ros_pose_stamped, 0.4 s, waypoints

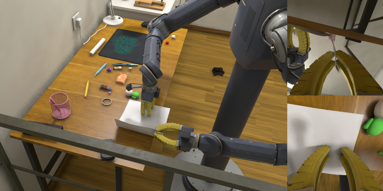R 447 23 7, 0 0 -100, -31 -95 0, 32. L 429 208 65, 95 -31 -6, 28 90 -32, 0. Camera 564 940 953, -7 -73 -68, -100 5 5
right_pose: {position: {x: 0.4472, y: 0.0234, z: 0.0065}, orientation: {x: -0.987, y: 0.159, z: 0.001, w: 0.002}}
right_gripper: {position: 0.0315}
left_pose: {position: {x: 0.4292, y: 0.2075, z: 0.0648}, orientation: {x: -0.004, y: 0.727, z: -0.218, w: 0.651}}
left_gripper: {position: 0.0000}

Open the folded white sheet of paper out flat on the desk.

right_pose: {position: {x: 0.4461, y: 0.0221, z: 0.0026}, orientation: {x: -0.987, y: 0.159, z: 0.002, w: 0.000}}
right_gripper: {position: 0.0298}
left_pose: {position: {x: 0.4403, y: 0.2416, z: 0.0345}, orientation: {x: -0.263, y: 0.680, z: -0.435, w: 0.528}}
